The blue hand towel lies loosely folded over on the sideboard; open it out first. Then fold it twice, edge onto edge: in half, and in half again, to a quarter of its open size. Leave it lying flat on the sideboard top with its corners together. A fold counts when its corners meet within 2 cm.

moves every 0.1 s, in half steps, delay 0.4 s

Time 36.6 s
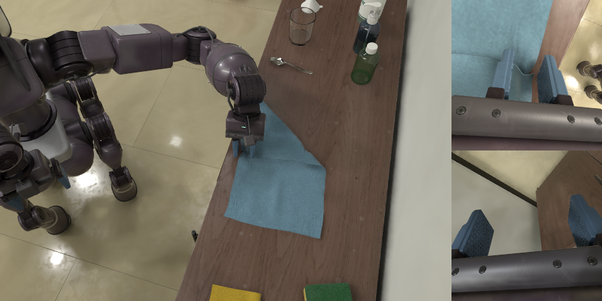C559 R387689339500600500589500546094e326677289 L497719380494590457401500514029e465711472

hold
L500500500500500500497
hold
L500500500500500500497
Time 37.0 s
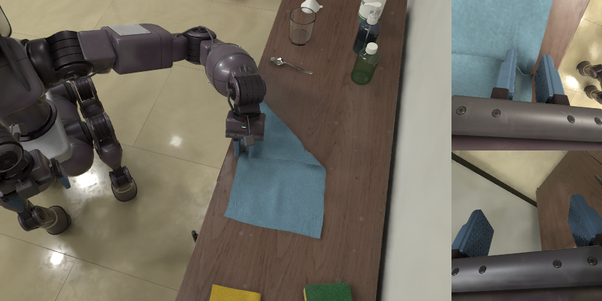C559 R387689339500600500589500546094e326677289 L497719380494590457401500514023e465711472

hold
L500500500500500500497
hold
L500500500500500500497
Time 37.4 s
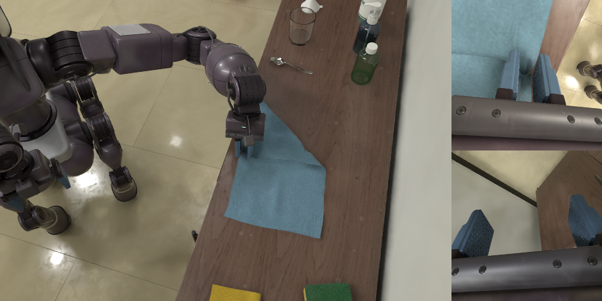C559 R387689339500600500589500546094e326677289 L497719380494590457401500514017e465711472

hold
L500500500500500500497
hold
L500500500500500500497
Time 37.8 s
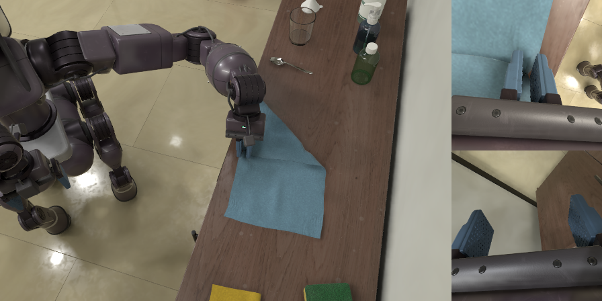C559 R387689339500600500589500546094e326677289 L497719380494590457401500514011e465711472

hold
hold
hold
L518480503
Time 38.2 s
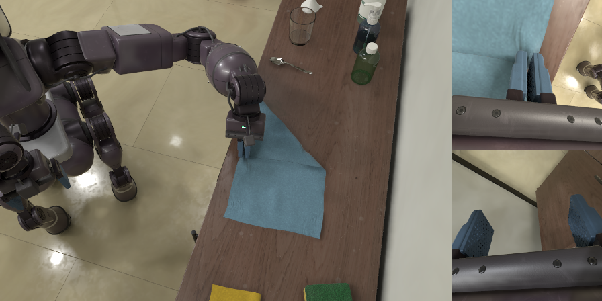C559 R387689339500600500589500546094e326677289 L497719380494590457401500514003e465711472

L531462505500500500507
L526466504
hold
hold
hold
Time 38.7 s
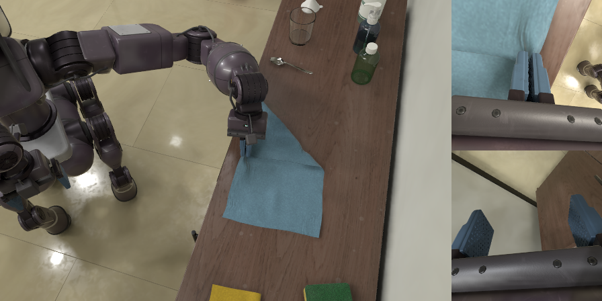C559 R387689339500600500589500546094e326677289 L500717380494590457401500514003e466710471

L500500500500500500507
hold
hold
L495510497
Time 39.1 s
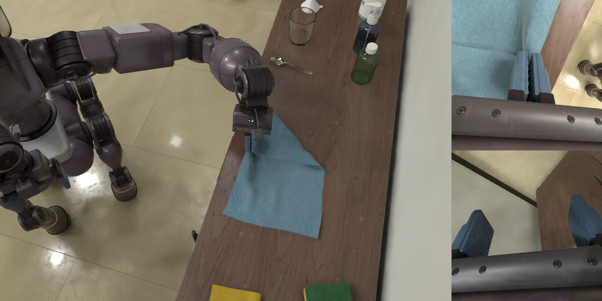C559 R387689339500600500589500546094e326677289 L502714381494590457401500514004e467708470

L492522494e496514499
L490528495e494520500
L492526494
L495516497
L497506499
hold
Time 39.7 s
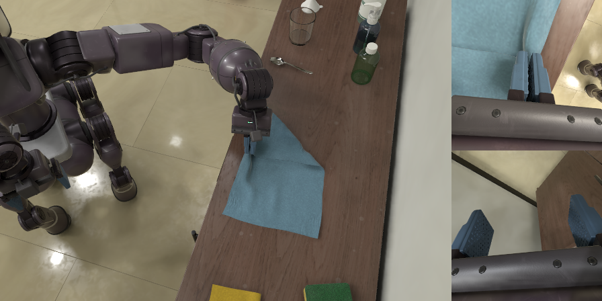C559 R387689339500600500589500546094e325677289 L501716380494590457401500514004e467709470

hold
hold
L500500500500500500534
hold
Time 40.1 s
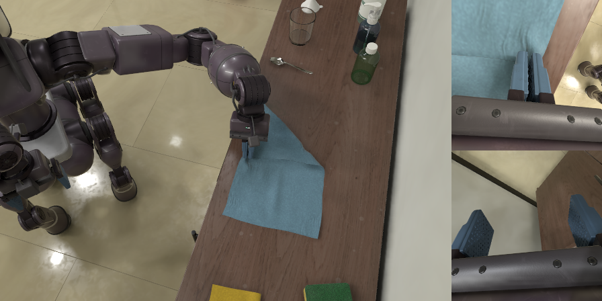C559 R387689339500600500589500546094e326677289 L500719379494590457401500514004e466711470

hold
hold
hold
hold
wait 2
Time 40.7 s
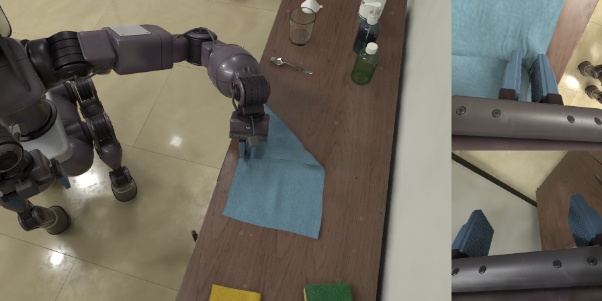C559 R387689339500600500589500546094e326677289 L500719379494590457401500514031e466711470

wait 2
L501496502
L503480510
L503462516499496498500
L504464511497484499500
L504476501496472499500
L507488496494466500500
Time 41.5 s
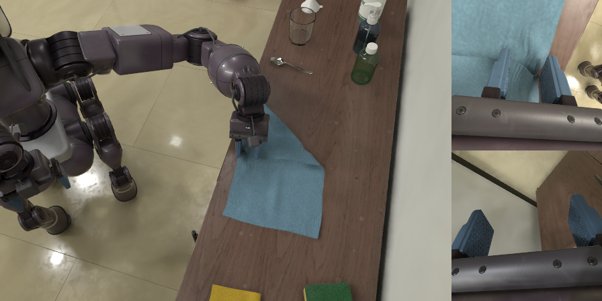C559 R387689339500600500589500546094e326677289 L500719380494590457401500514038e466711470

L506488494493464498500
L505488494493464498500
L505490494493466498500
L506492494493466498500
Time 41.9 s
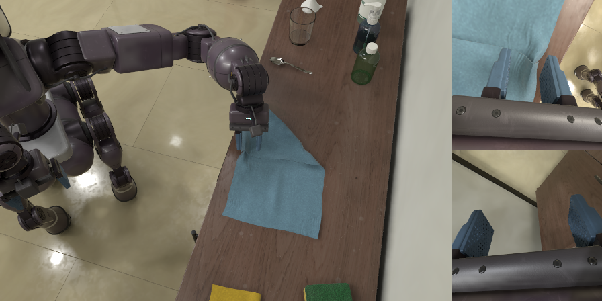C559 R387689339500600500589500546094e326677289 L501713381500589455400501501038e466710472

L506490494493466498500
L503492497496478499500
hold
hold
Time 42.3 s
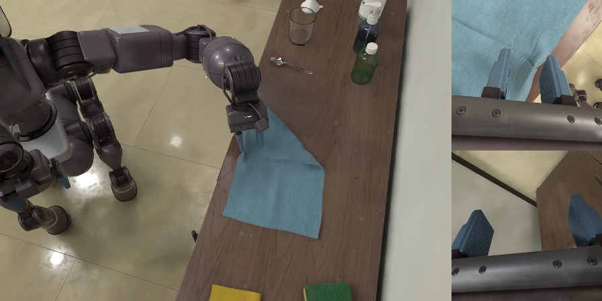C559 R387689339500600500589500546094e326677289 L502710380513587452403501476038e465711472

hold
L510516491501488497500e500506494
L520534483503474495500
L525542480503468495500
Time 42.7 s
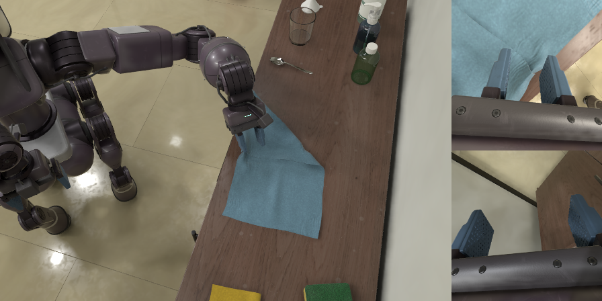C559 R387689339500600500589500546094e326677289 L502709380519586452407501463038e465711472

L522540483503470495500
L515532489501480496500
L506528494
L501526497
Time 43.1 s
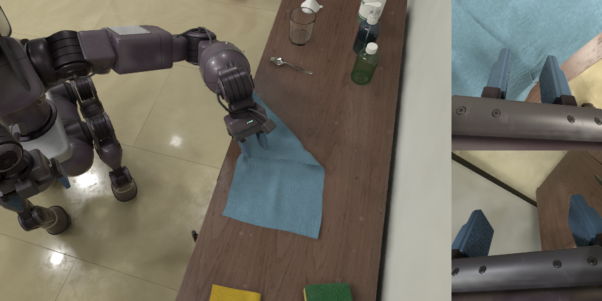C559 R387689339500600500589500546094e325677289 L505714378526586456412503453038e465711471

L500524500
hold
L501514502502500499497
hold
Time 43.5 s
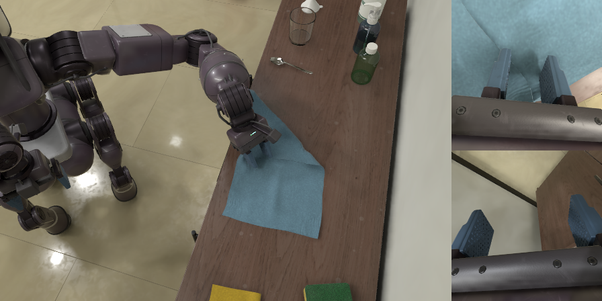C559 R387689339500600500589500546094e325677289 L508721375533585460418505443038e466713470

L500514500503500501500
L500514500503500501490
hold
L503512503502500499509
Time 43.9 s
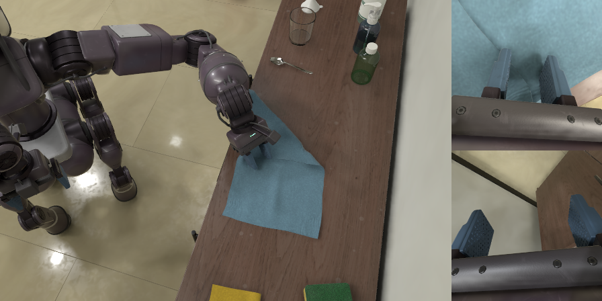C559 R386689339500600500589500546094e325677289 L508721375533585459418505443038e465713470

hold
hold
hold
hold
